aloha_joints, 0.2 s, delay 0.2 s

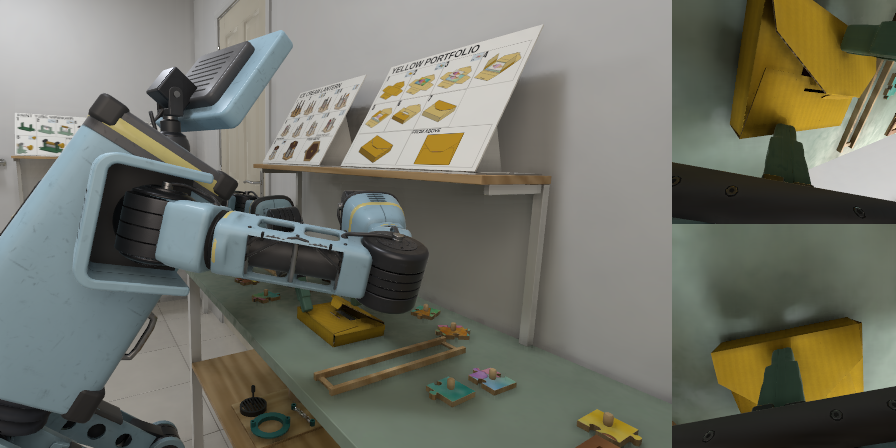R joints 110 37 -73 109 -97 102 -110, 493 -160 54, 1 0 -100, -1 -100 0, 0. L joints 114 16 -89 114 76 -56 99, 392 -113 42, 0 -59 -81, 0 -81 59, 0. Torso joints 305. Base. Camera -9 -869 355, 52 84 -15, 85 -53 3
[1.990, 0.285, -1.557, 1.991, 1.319, -0.986, 1.726, 0.00, 1.928, 0.653, -1.273, 1.900, -1.701, 1.772, -1.924, 0.00, 0.305, 0.000, 0.000, 0.000]

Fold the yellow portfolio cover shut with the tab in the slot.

[1.983, 0.280, -1.569, 1.980, 1.309, -0.989, 1.727, 0.00, 1.925, 0.647, -1.276, 1.881, -1.705, 1.768, -1.937, 0.00, 0.304, 0.000, 0.000, 0.000]
